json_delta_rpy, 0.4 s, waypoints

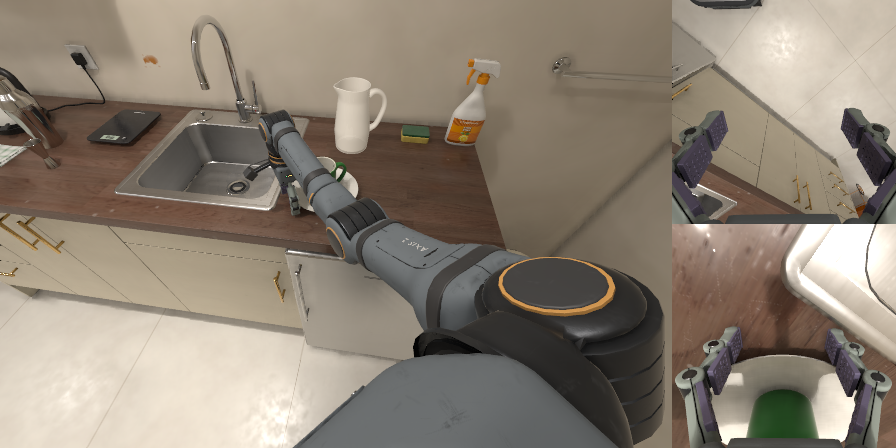R 651 -280 11, 0 -1 -100, 98 -21 0, 82. L 402 338 256, 0 0 -100, 0 100 0, 106. Camera 117 -45 574, 52 -39 -76, -60 -80 0

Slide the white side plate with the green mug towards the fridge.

{"right": {"position": {"x": -0.2, "y": -7.6, "z": -1.3}, "rotation": {"roll": 0.1, "pitch": 0.1, "yaw": -0.8}}, "left": {"position": {"x": 0.1, "y": -0.1, "z": 0.0}}}
